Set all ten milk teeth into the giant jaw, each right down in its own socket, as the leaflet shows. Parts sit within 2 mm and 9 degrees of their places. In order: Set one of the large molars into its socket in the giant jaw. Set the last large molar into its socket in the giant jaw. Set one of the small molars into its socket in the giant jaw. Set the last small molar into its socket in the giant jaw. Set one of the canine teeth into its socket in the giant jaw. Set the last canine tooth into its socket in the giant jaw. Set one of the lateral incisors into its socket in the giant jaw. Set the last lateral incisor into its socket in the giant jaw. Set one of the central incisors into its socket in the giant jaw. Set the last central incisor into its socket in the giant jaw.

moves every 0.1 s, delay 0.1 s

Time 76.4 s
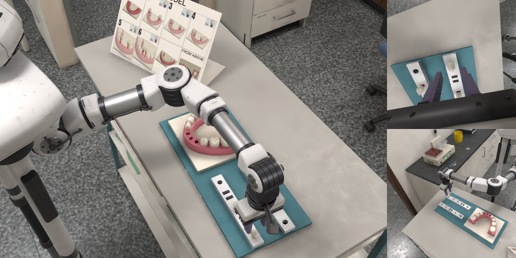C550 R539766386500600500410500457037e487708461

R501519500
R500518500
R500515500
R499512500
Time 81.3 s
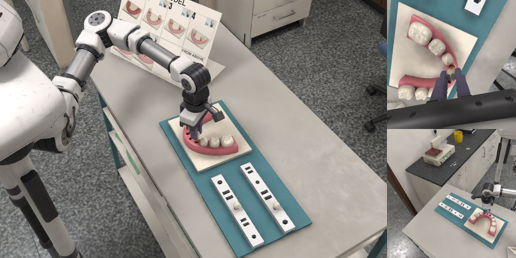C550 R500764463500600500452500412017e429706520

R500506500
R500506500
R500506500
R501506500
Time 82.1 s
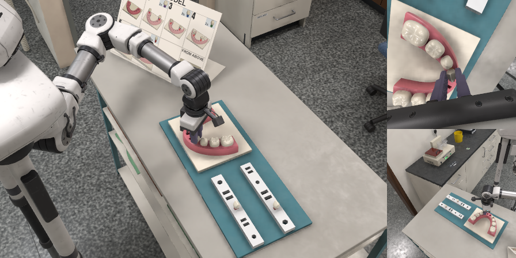C550 R500769463500600500452500412017e430708520

R500506500
R500505500
hold
hold
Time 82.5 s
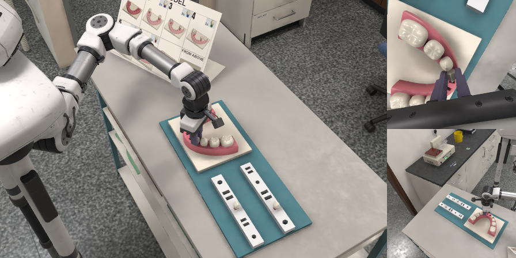C550 R500770463500600500452500412017e430709520

R500502500500500501519
R500501500
R500500500
hold
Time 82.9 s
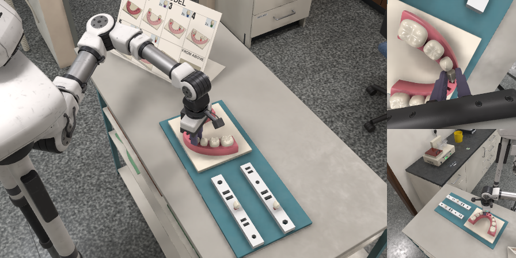C550 R500770463500600500452500412025e430709520

hold
hold
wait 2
R500492500
R501483499
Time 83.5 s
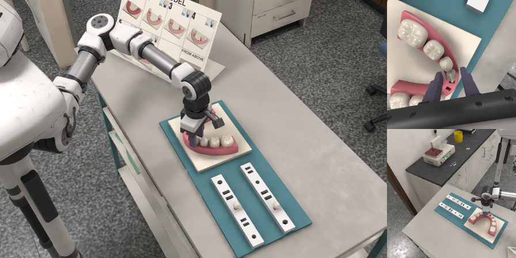C550 R500770463500600500452500412036e430709520

R503477495
R506479488500502500500
R512485476500507500500
R518492464500512500500
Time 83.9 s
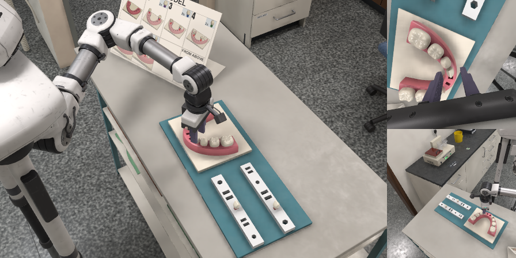C550 R501762460500600500450500413036e432705519

R523497455500515500500
R525499451500517500500
R526501450500518500500
R526503450500519500500
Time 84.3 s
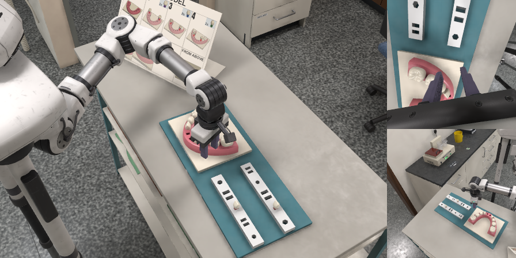C550 R511760442500600501433500426036e448704511

R525505450500518499500
R525506451500518499500
R524507453499517499500
R522508456499516500500
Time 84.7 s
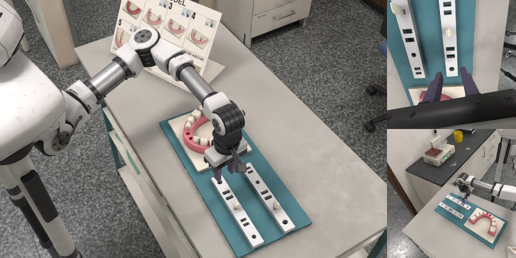C550 R521762423500600501417500445036e466705497

R518508463500511500500
R514507472500506499500e519509476
R508504484e510506487
R504502493
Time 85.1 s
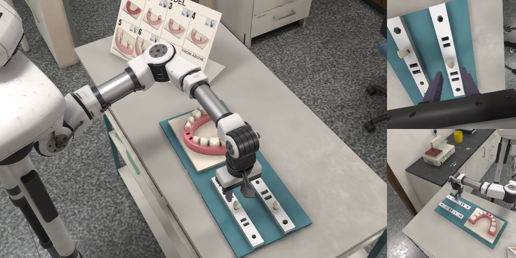C550 R528765409500600501410500457036e476708484

hold
R500500499500500500500
hold
hold
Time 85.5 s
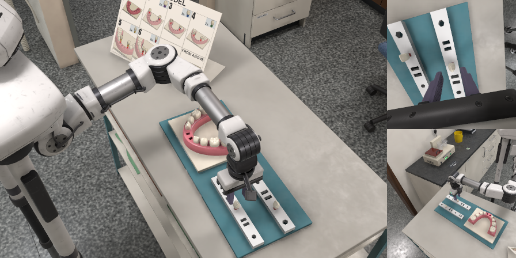C550 R528766408500600500410500457036e477709483

hold
R500506501
R500513501
R500519501
R500518500
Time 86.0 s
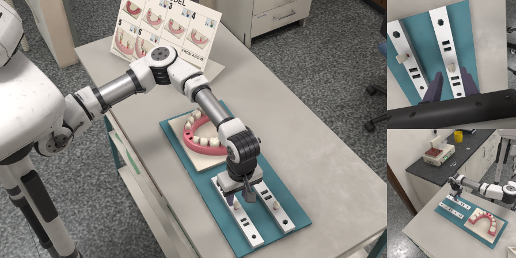C550 R528769408500600500410500457036e478710483

R500515500
R500512500
hold
hold
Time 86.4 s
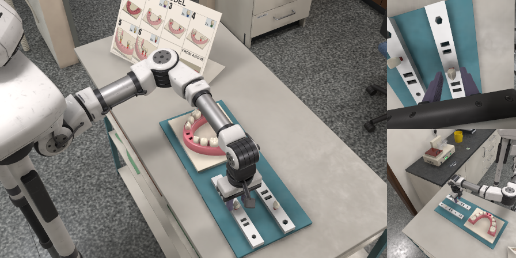C550 R528775408500600500410500457036e478713483

hold
R500500500500500500478
hold
hold
hold
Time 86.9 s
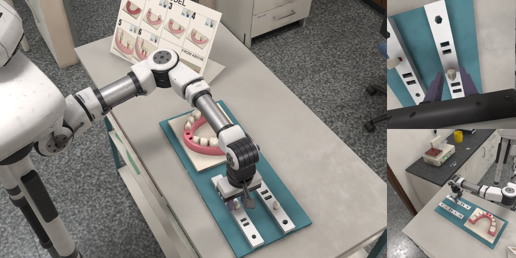C550 R528775408500600500410500457026e478713483

hold
hold
hold
R500500500500500500497
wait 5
R500492500
R500484499
R500473499
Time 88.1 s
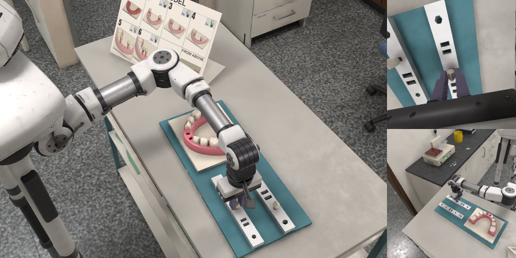C550 R528774408500600500410500457016e478713483

R499467501
R496464507500501500500
R491469516500502500500
R483479531500504500500
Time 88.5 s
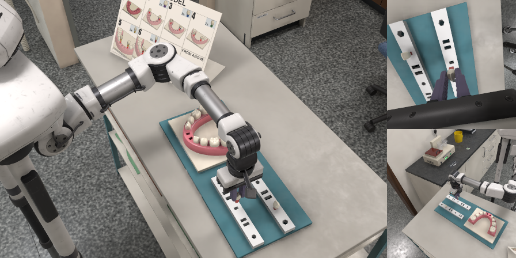C550 R528762409500600500410501457016e477706484

R477488544500505500500
R472495552500506501500
R471498553500506501500
R470499554500506501500
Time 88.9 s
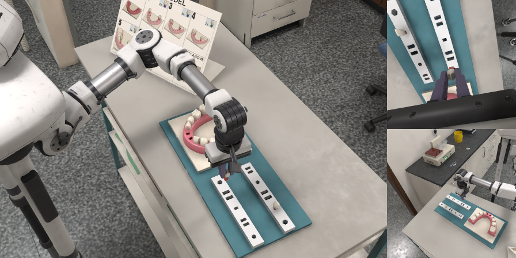C550 R519756424501600500407501463016e465704497

R471498554500505500500e453507538
R471497555500505500500e451510535
R471498554500506501500
R470498554501506501500
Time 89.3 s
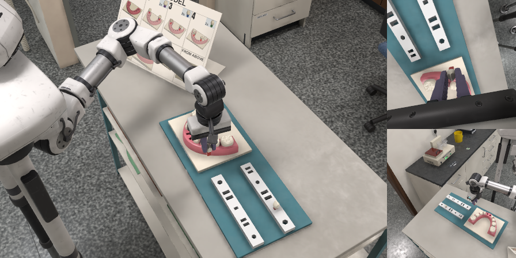C550 R507755446501600500405501470016e447706512

R471499552501505501500
R475502545500503500500
R481508535500502500500
R489516520
